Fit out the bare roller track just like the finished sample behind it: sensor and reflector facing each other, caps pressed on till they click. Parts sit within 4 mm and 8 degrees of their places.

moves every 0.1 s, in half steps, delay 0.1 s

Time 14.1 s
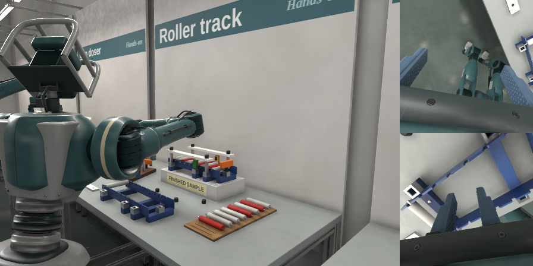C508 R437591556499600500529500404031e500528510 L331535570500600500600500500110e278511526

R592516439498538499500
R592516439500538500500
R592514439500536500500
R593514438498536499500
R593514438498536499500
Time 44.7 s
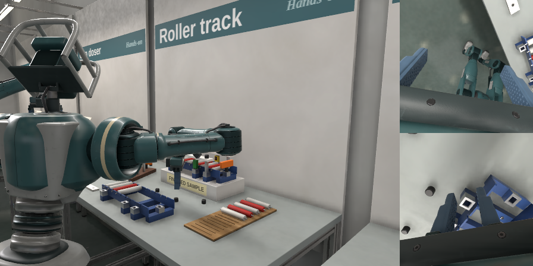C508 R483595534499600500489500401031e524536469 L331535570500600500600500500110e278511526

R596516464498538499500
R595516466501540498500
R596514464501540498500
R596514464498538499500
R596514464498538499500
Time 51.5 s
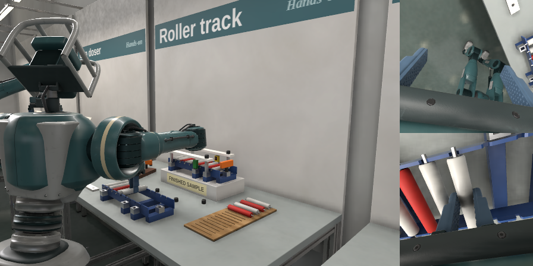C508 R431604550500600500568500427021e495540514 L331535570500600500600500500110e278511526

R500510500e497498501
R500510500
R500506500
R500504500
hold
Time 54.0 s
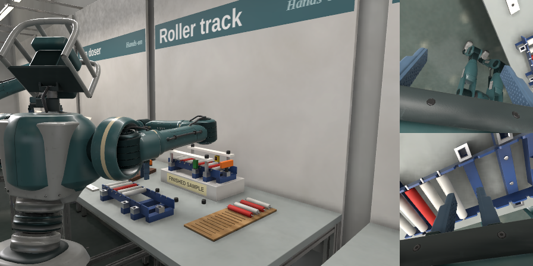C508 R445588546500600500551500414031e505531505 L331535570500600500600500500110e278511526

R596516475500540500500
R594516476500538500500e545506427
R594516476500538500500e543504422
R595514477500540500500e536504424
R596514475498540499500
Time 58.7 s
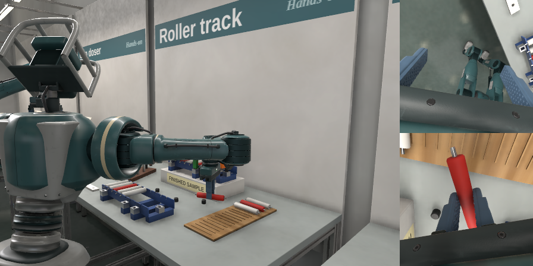C508 R507601528500600500469500405021e526538458 L331535570500600500600500500110e278511526

R410484519500460500500e493492550
R410484519500460500500
R410482519500460500500
R408484518499460502500
R408484518499460502500
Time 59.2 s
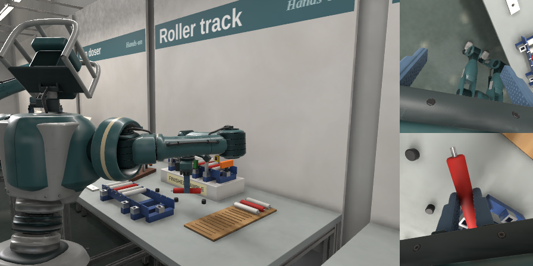C508 R486597533500600499501499400021e524536469 L331535570500600500600500500110e278512526

R410484519500462500500
R410484519502460501500
R408484518502460501500
R408484518500462500500e461488573
R408486518500462500500e455482573
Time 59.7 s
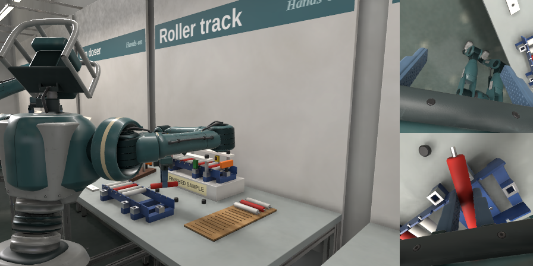C508 R459593538500600500539500408021e515534492 L331535570500600500600500500110e278512526

R410492519499460502500e449490571
R415514516499462502500
R424534515500468500500
R452542510500480500500
R479538505502490501500
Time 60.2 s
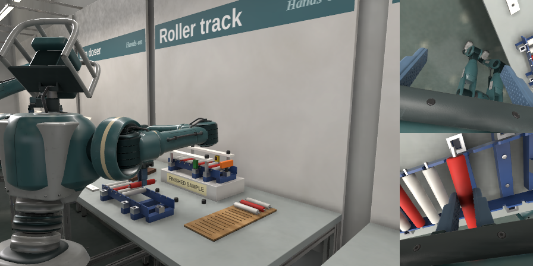C508 R440595543500600499565499424021e504534506 L331535570500600500600500500110e278512526

R497524501
hold
hold
hold
R500500500
R501504498500502500500
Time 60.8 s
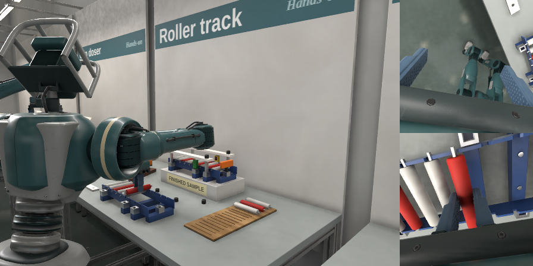C508 R437600543500600500568500427021e502537508 L331535570500600500600500500110e278512526

R499508497
R498510499
R498510499
R500510500
R500510500
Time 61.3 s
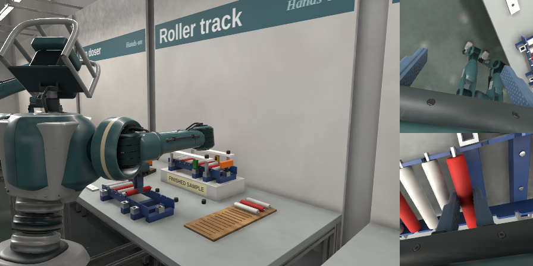C508 R437602543500600500568500426021e502538508 L331535570500600500600500500110e278512526

R500510500
R500510500
R500510500
R500510500
R500510500
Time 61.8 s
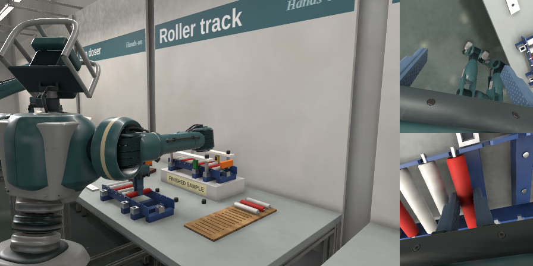C508 R437605543500600500568500426021e502539508 L331535570500600500600500500110e278512526

R500508500
hold
hold
R500500500
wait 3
R500500500500500500510
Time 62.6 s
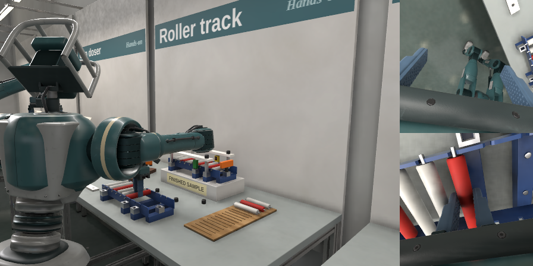C508 R437606543500600500568500426021e502540508 L331535570500600500600500500110e278512526

R500500500500500500507
hold
hold
hold
hold
R500484500
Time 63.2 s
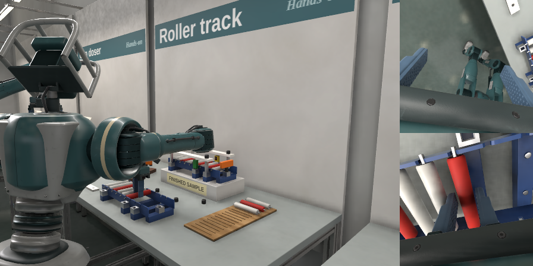C508 R437606543500600500568500426028e502540508 L331535570500600500600500500110e278512526

R500464500
R502432501
R509414499500504500500
R538426495500516500500
R572456490498528499503
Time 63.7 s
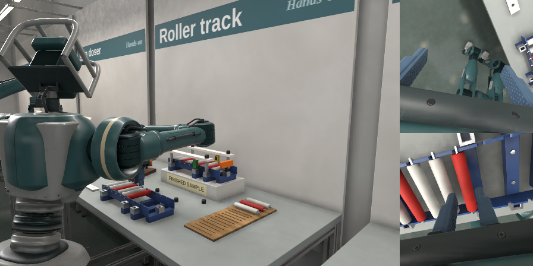C508 R440590543500600500564500423028e505533505 L331535570500600500600500500110e278512526

R591486488498536499500
R596504488500540500500
R596514488500540500500
R596516488500538500500e541504428
R598516488500538500500
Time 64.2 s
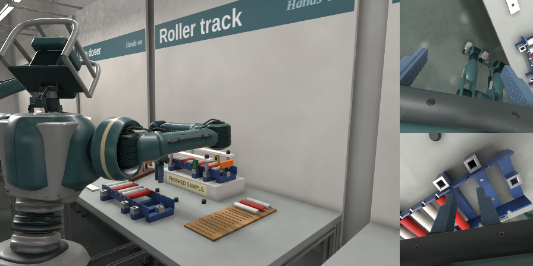C508 R462590540499600500538500407031e516533491 L331535570500600500600500500110e278512526

R595514490500540500500
R598516488498540499500
R598516488498538499500
R598516488501538498500
R596514488501538498500
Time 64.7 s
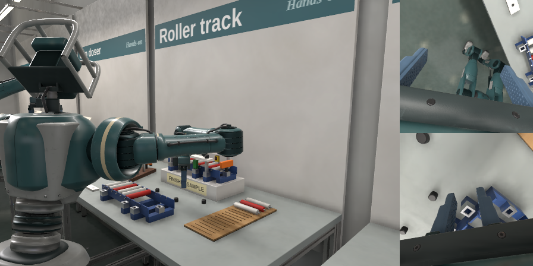C508 R487594536499600499504499400031e523536473 L331535570500600500600500500110e278512526

R596514488500540500500
R596516488500540500500
R596516488501538498500e504502465
R595514490501538498500e503498469
R595514490500538500500
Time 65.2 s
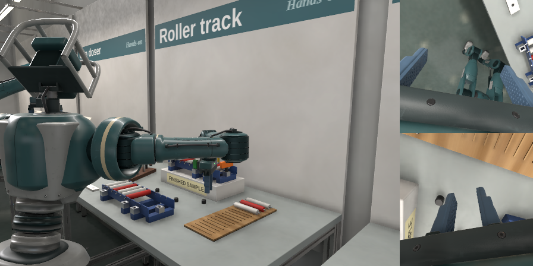C508 R514598533500600500465500406031e526537459 L331535570500600500600500500110e278511526

R596516488500540500500
R596514488500540500500
R596514488501538498500
R595516490501538498500
R586520491500534500500
